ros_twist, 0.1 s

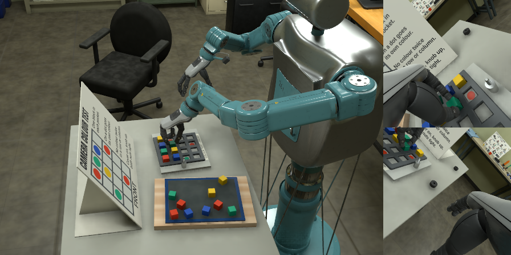R 353 -323 78, -11 0 -99, 99 0 -11, 96, tips 15 -12 123, 21 106 124, 4 106 125. L 521 -83 37, -2 0 -100, -100 8 2, 7, tips 15 -31 124, 15 -61 125, 7 -45 63. Base. Camera 837 1112 1024, -25 -76 -60, -95 30 2

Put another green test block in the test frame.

right_twist: {linear: {x: 0.000, y: 0.000, z: 0.000}, angular: {x: 0.00, y: 0.00, z: 0.00}}
right_gripper: {position: 0.096}
right_thumb: {thumb_x: 0.000, thumb_y: 0.000, thumb_z: 0.000}
right_index: {index_x: 0.000, index_y: 0.000, index_z: 0.000}
right_middle: {middle_x: 0.000, middle_y: 0.000, middle_z: 0.000}
left_twist: {linear: {x: 0.000, y: 0.000, z: 0.000}, angular: {x: 0.00, y: 0.00, z: 0.00}}
left_gripper: {position: 0.000}
left_thumb: {thumb_x: -0.003, thumb_y: 0.035, thumb_z: 0.010}
left_index: {index_x: -0.005, index_y: -0.038, index_z: 0.010}
left_middle: {middle_x: 0.000, middle_y: 0.000, middle_z: 0.000}
cmd_vel: {linear: {x: 0.000, y: 0.000}, angular: {z: 0.00}}
